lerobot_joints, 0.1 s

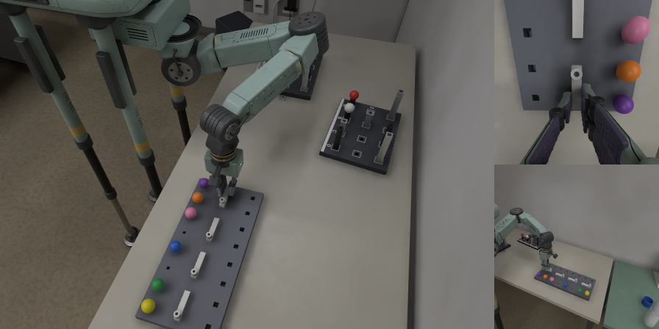R joints -16 105 85 133 75 83 -27, 440 -273 49, 0 0 -100, -100 0 0, 13. Torso joints 612. Base. Camera 667 -814 876, -19 60 -78, 96 28 -1
{"j1.pos": -16.2, "j2.pos": 105.3, "j3.pos": 85.1, "j4.pos": 132.9, "j5.pos": 75.5, "j6.pos": 83.3, "j7.pos": -26.6, "grip.pos": 11, "t1.pos": 612.3, "forward.pos": 0.0, "left.pos": 0.0, "turn_left.pos": 0.0}

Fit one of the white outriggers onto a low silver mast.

{"j1.pos": -20.2, "j2.pos": 107.0, "j3.pos": 81.5, "j4.pos": 132.7, "j5.pos": 72.0, "j6.pos": 84.7, "j7.pos": -29.0, "grip.pos": 0, "t1.pos": 612.4, "forward.pos": 0.0, "left.pos": -0.1, "turn_left.pos": 0.0}
